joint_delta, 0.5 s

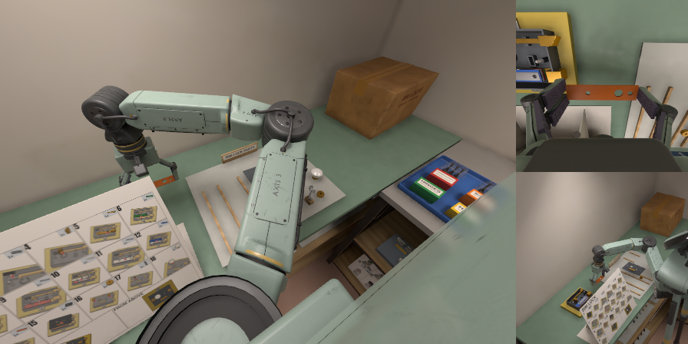R joints 51 102 -81 110 -75 93 -120, 679 53 99, 0 3 -100, 1 -100 -3, 108. Torso joints 612. Base. Head -30 48. Camera 224 -39 540, 58 -34 -74, -50 -87 0

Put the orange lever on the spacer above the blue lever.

R348511476448503465591494 T499 B500500500
